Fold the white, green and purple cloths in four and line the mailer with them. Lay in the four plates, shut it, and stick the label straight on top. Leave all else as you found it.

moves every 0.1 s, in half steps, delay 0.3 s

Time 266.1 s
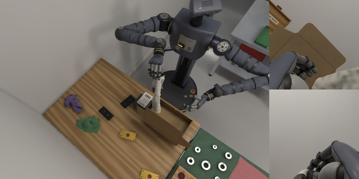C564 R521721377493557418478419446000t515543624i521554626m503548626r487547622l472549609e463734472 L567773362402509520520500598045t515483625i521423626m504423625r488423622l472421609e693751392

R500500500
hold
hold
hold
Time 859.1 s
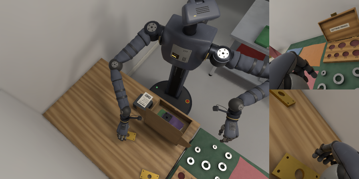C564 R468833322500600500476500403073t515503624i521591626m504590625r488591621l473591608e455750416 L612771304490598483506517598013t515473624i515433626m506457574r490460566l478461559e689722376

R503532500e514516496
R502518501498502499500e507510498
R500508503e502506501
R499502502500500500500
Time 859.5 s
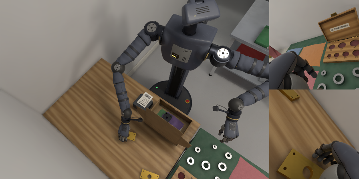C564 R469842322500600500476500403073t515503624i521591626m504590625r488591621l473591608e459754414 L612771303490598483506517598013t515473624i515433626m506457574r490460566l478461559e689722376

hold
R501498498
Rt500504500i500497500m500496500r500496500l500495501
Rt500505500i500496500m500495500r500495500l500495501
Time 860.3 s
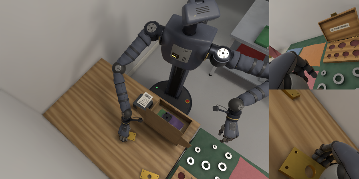C564 R469843322500600500476500403064t515507624i521587626m504586625r488586621l474583611e459755414 L612771304490598483506517598013t515473624i515433626m506457574r490460566l478461559e689722376

Rt500504500i500495500m500500499r500495500l499508498
Rt500499500i500495500m500501500r500495500
Ri500495500r500501500
Rt500512499m500496500r500499500
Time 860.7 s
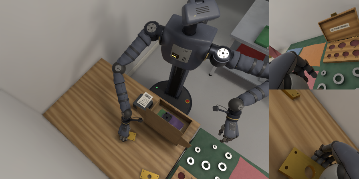C564 R469843322500600500476500403056t515510624i521582626m504582625r488581622l473584611e459755414 L612771303490598483506517598013t515473624i515433626m506457574r490460566l478461559e689722376

Rt501526497i500491499m500493499r500498500
Rt502535493i499485498m500491498r500496500l500499500
Rt502532493i499484497r500495499
Rt502532493i499481497m500489498l500499500
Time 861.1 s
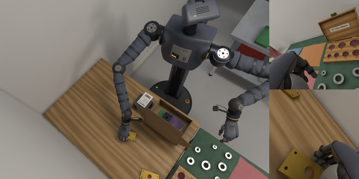C564 R469843322500600500476500403053t515512624i521580626m504581625r488580622l472590609e459755414 L612771304490598483506517598013t515473624i515433626m506457574r490460566l478461559e689722376

Rl500498501
hold
Rt501532492m501490498
Rl500501500
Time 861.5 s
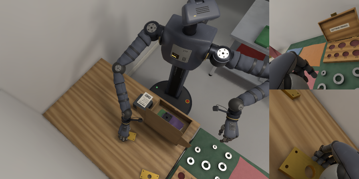C564 R469843322500600500476500403052t516513625i520580626m503580625r487580621l472589609e459755414 L612771304490598483506517598013t515473624i515433626m506457574r490460566l478461559e689722376

R498490499
R498478499
R493460499
R489450504
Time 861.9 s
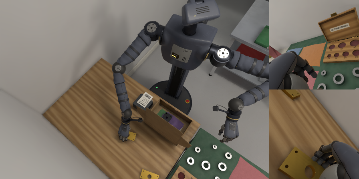C564 R469842322500600500476500403052t516513624i520580626m504580625r487580621l472588610e459754414 L612771304490598483506517598013t515473624i515433626m506457574r490460566l478461559e689722376

R483450511
R479458522500498500500
R469464531500496500500
R461468540500494500500e461468540
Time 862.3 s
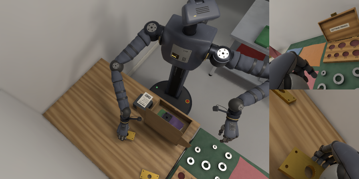C564 R466833323500600500476500403052t516513624i520580626m504580625r487580621l472588610e454749417 L612771303490598483506517598013t515473624i515433626m506457574r490460566l478461559e689722376

R455472551500494500500t499532493e459468549
R454474555501492498500e460470553
R454476555501492498500e465474554
R456478552500492500500e469474555
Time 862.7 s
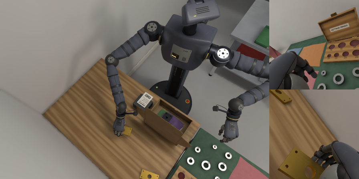C564 R458826331500600499479499402052t516513625i520580626m504580625r487580621l472588610e446743426 L612771303490598483506517598013t515473624i515433626m506457574r490460566l478461559e689722376

R466478550500490500500
R476478547501490498500
R482476550500488500500
R488476555500486500500
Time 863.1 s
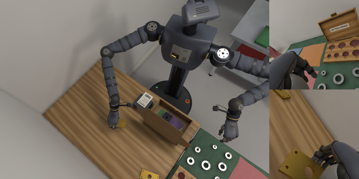C564 R450822343500600499486499401052t515513625i520580626m504580625r487580621l472588610e439738438 L612771304490598483506517598013t515473624i515433626m506457574r490460566l478461559e689722376

R492476562500484500500
R497476566501484498500
R504478569501482498500
R510478569500480500500e491476560
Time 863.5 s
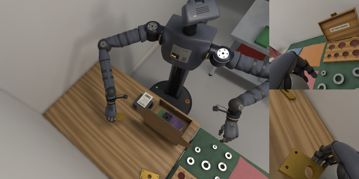C564 R447817354500600499496499400052t515513625i520580626m504580625r487580621l472588610e435733450 L612771303490598483506517598013t515473624i515433626m506457574r490460566l478461559e689722376

R513482568500478500500
R515482565501478498500
R521486559503478500500
R527486554500478500500
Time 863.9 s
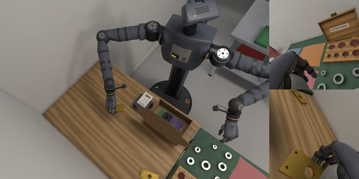C564 R448812369500600499511499401052t515513625i520580626m504580625r487580621l472588610e433729464 L612771304490598483506517598013t515473624i515433626m506457574r490460566l478461559e689722376

R534488547500478500500
R542490540501476498500
R553492534501474498500
R564494530501472498500t502532492i500482497
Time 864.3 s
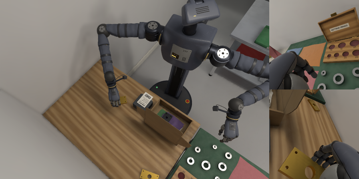C564 R454810381500600499527499404052t514513625i520580626m504580625r487580621l472588610e434728475 L612771304490598483506517598013t515473624i515433626m506457574r490460566l478461559e689722376

R570494525500472500500
R573494519500472500500
R572496514501472498500e497496479
R572496508501474498500e496496471
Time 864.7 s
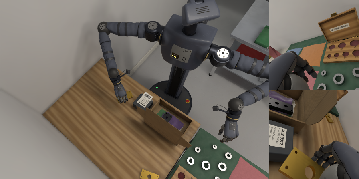C564 R467808387500600499546499411052t515513624i521580626m504580625r487580621l472588610e434728478 L612771304490598483506517598013t515473624i515433626m506457574r490460566l478461559e689722376

R568494500500478500500e497498463
R561496496500482500500
R536496494500488500500
R513498498
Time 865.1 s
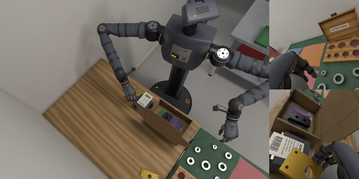C564 R482808389500600500562500421052t515513624i521580626m504580625r487580621l472588610e433727472 L612771304490598483506517598013t515473624i515433626m506457574r490460566l478461559e689722376

R500498500
hold
hold
hold
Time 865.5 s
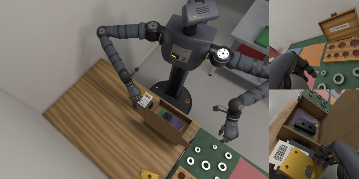C564 R487807388500600500566500425052t515513624i521580626m504580625r487580621l472588610e433728468 L612771303490598483506517598013t515473624i515433626m506457574r490460566l478461559e689722376

R519500490500496500500
R538500480500492500500
R547498472500492500500
R548496468500492500500
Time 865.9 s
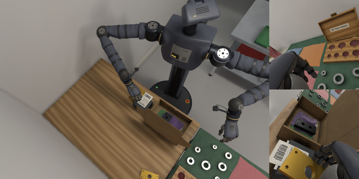C564 R488807388500600500567500425052t515513624i521580626m504580625r487580621l472588610e433728467 L612771304490598483506517598013t515473624i515433626m506457574r490460566l478461559e689722376

R550496466500492500500
R551498464500494500500e511504434
R552500463500496500500e515500429
R552500463500496500500
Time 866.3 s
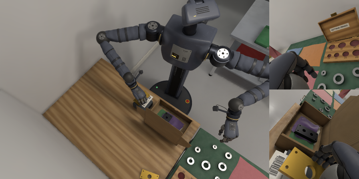C564 R499807381500600500571500430052t515513624i521580626m504580625r487580621l472588610e434729454 L612771303490598483506517598013t515473624i515433626m506457574r490460566l478461559e689722376

R552500463500494500500
R554500461498494499500
R555500460
R554502461500496500500
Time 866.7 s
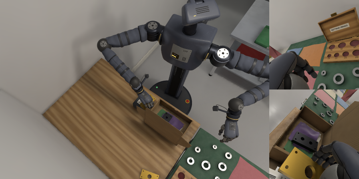C564 R510808372500600501574500433052t515513624i521580626m504580625r487580621l472588610e438730439 L612771303490598483506517598013t515473624i515433626m506457574r490460566l478461559e689722376

R554502461500496500500
R555502460
R556502458498496499500e539506441
R555502460
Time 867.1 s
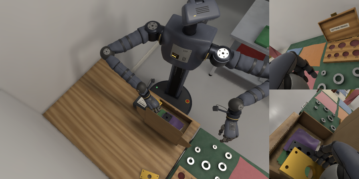C564 R521808364500600501576500435052t515513624i521580626m504580625r487580621l472588610e444733426 L612771304490598483506517598013t515473624i515433626m506457574r490460566l478461559e689722376

R552502460499496502500
R552500463
R551502464498496499500
R551504464498496499500
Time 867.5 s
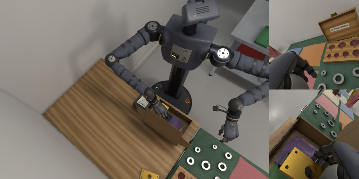C564 R533809354500600500578500437052t515513624i521580626m504580625r487580621l472588610e453735413 L612771303490598483506517598013t515473624i515433626m506457574r490460566l478461559e689722376

R549506463
R551510462500496500500e549506460
R552518460499496502500
R552526460497496500500
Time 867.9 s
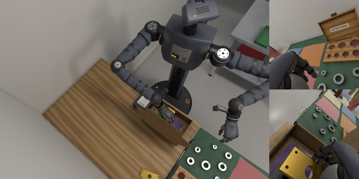C564 R544810346500600500579500439052t515513624i521580626m504580625r487579621l472588610e462738404 L612771304490598483506517598013t515473624i515433626m506457574r490460566l478461559e689722376

R545536465497496500500
R537542471
R521548484
R507550495497500500500
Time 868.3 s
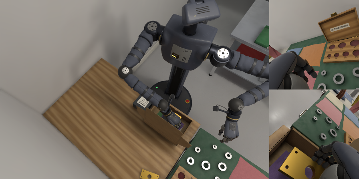C564 R555816338500600500581500442052t515513624i521580626m504580625r487579621l472588610e474742396 L612771303490598483506517598013t515473624i515433626m506457574r490460566l478461559e689722376

R498554499e516526500
R498556499
R500546500500500500500
R502528501
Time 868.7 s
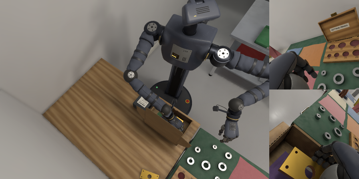C564 R558827335500600499581500442052t515513624i521580626m504580625r487579621l472588610e480749395 L612771304490598483506517598013t515473624i515433626m506457574r490460566l478461559e689722376

R500510500
hold
hold
hold
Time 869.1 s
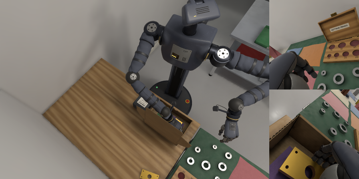C564 R558835335499600499581500442052t515513624i521580626m504580625r487579621l472588610e483754396 L612771303490598483506517598013t515473624i515433626m506457574r490460566l478461559e689722376

R500500500
hold
hold
R500502503
R500506503
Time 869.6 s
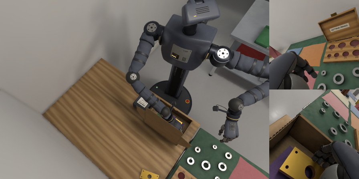C564 R558835335499600499581500442052t515513624i521580626m504580625r487579621l472588610e483754396 L612771303490598483506517598013t515473624i515433626m506457574r490460566l478461559e689722376

R499508502
R499508502
R499508502
R500510503
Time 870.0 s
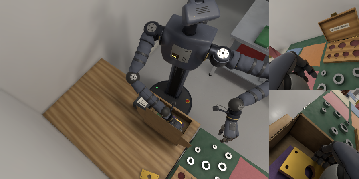C564 R558836335499600499581500442052t515513624i521580626m504580625r487579621l472588610e483755396 L612771304490598483506517598013t515473624i515433626m506457574r490460566l478461559e689722376

R500510503
R500510503
R499510502
R499510502
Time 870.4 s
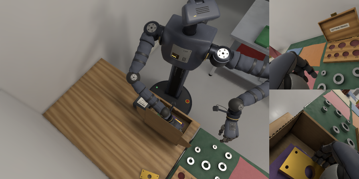C564 R558838336500600498581499442052t515513624i521580626m504580625r487579621l472588610e484756396 L612771304490598483506517598013t515473624i515433626m506457574r490460566l478461559e689722376

R497512500
R497510500
R500496500
hold
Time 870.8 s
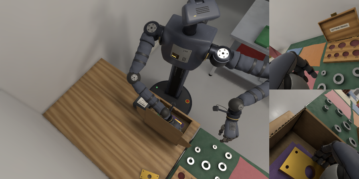C564 R558840336499600498581500442052t515513624i521580626m504580625r487579621l472588610e484757397 L612771304490598483506517598013t515473624i515433626m506457574r490460566l478461559e689722376

R500500500
hold
hold
hold
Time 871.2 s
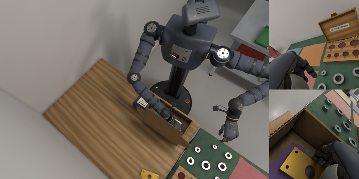C564 R558840335499600499581500442052t515513624i521580626m504580625r487579621l472588610e484757397 L612771303490598483506517598013t515473624i515433626m506457574r490460566l478461559e689722376

Rt501521497i500488499m499493499r500498500
Rt500505500i500497500m500498500r500499500l500501500
Rt500499500i500501500m500501500r500501500
Rt500498500i500502500m501502500r500503500l500502499
Rt500497500i500503500m500504500r500504500l500503499
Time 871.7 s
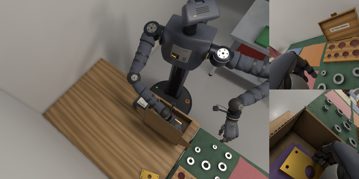C564 R558840336499600499581500442053t515512624i521581626m503581626r487579621l472588610e484757397 L612771304490598483506517598013t515473624i515433626m506457574r490460566l478461559e689722376

Rt500494500i500505500m500505500r500506500l500505498
Rt500494500i500507500m500505500r500506500l500506498
Rt500497500i500503500m500503500l500503499
Rl500499500
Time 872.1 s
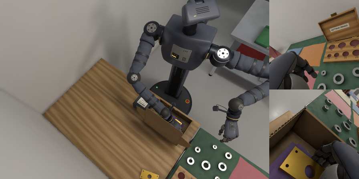C564 R558840336499600499581500442061t515508624i521585626m504585626r487584621l472591608e484757397 L612771304490598483506517598013t515473624i515433626m506457574r490460566l478461559e689722376

Rt500501500l500496501
Rl500496502
hold
hold
hold
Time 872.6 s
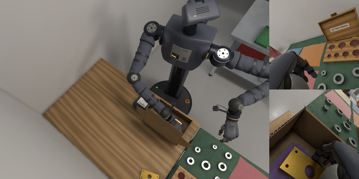C564 R558840336499600499581500442067t515506624i521588626m504588626r487588621l472591608e484757397 L612771304490598483506517598013t515473624i515433626m506457574r490460566l478461559e689722376

R500490500
R500478500
R500458500
R500440500
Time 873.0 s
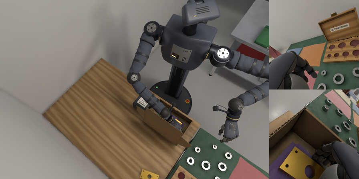C564 R558839336500600499581500442067t515506624i521588626m504588626r487588621l472590609e484757397 L612771304490598483506517598013t515473624i515433626m506457574r490460566l478461559e689722376

R500432500
R498432506e480454493
R488432514502502501500
R475432523502506501500
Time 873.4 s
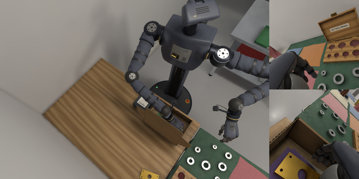C564 R558828336499600498581499442067t515506624i521588626m504588626r487588621l472590609e480751396 L612771304490598483506517598013t515473624i515433626m506457574r490460566l478461559e689722376

R463440534503508500500
R454450539501508498500
R452468538501506498500
R453482537501506498500
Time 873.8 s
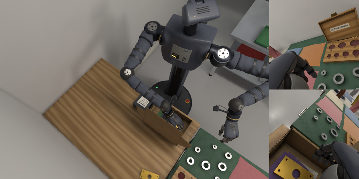C564 R553814340499600499579500439067t515506624i521588626m504588626r487588621l472590609e471741398 L612771303490598483506517598013t515473624i515433626m506457574r490460566l478461559e689722376

R453490537503506500500e455486535
R449492538502506501500e454486539
R444494542502506501500e450486547
R440496543500506500500e452488551
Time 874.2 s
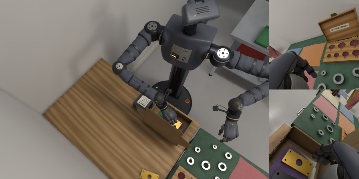C564 R543809349500600499576500435067t515506624i521588626m504588626r487588621l472590609e460737406 L612771304490598483506517598013t515473624i515433626m506457574r490460566l478461559e689722376

R440496543500504500500
R439496545500504500500
R439498545502504501500
R436500545503506500500
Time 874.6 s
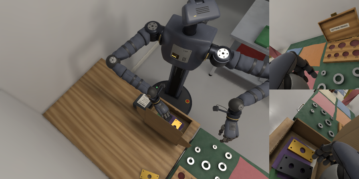C564 R530807358500600499573500432067t515506624i521588626m504588626r487588621l472590609e450735417 L612771304490598483506517598013t515473624i515433626m506457574r490460566l478461559e689722376

R434498544501506498500
R434496544500506500500
R434496544e471482572
R436496545502506501500e474480575
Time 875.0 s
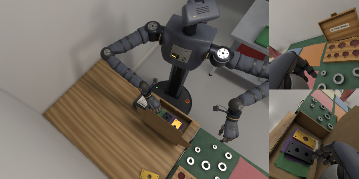C564 R517807368500600500570500429067t515506624i521588626m504588626r487588621l472590609e441733432 L612771303490598483506517598013t515473624i515433626m506457574r490460566l478461559e689722376

R437496544500508500500e479480574
R437498541500508500500e482484577
R439500538502508501500
R445500534502506501500
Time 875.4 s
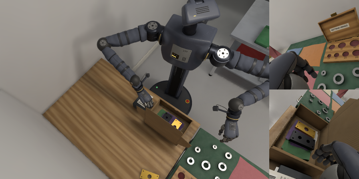C564 R503806378499600499567500426067t515506624i521588626m504588626r487588621l472590609e435729449 L612771304490598483506517598013t515473624i515433626m506457574r490460566l478461559e689722376

R466500521501504498500
R488500508
hold
hold
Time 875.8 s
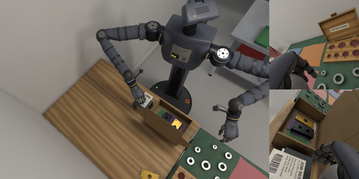C564 R492806385500600499563500423067t515506624i521588626m504588626r487588621l472590609e433728462 L612771304490598483506517598013t515473624i515433626m506457574r490460566l478461559e689722376

R479500509502504501500
R456500521500510500500
R441502521500514500500
R434504513500516500500
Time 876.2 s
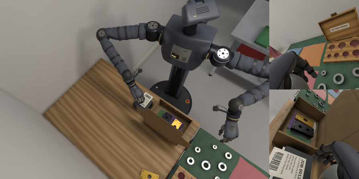C564 R490806385500600500562500422067t515506624i521588626m504588626r487588621l472590609e433727464 L612771303490598483506517598013t515473624i515433626m506457574r490460566l478461559e689722376

R426506498500520500500
R421508485500524500500
R421508475500524500500
R422506471499524502500e500496494
